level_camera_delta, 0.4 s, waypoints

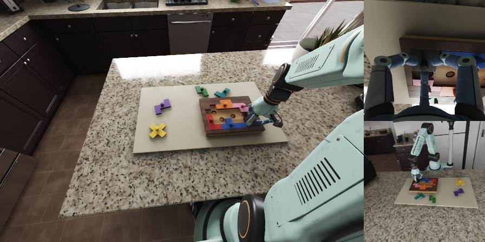R 337 503 323, 0 100 0, -93 0 38, 28, tips 0 -22 132, 19 11 132, -19 11 132. Base. Camera 554, 0 84 54, 100 0 0

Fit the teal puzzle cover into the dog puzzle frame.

R484472542500512500501t500500500i500500500m500500500 B500500500
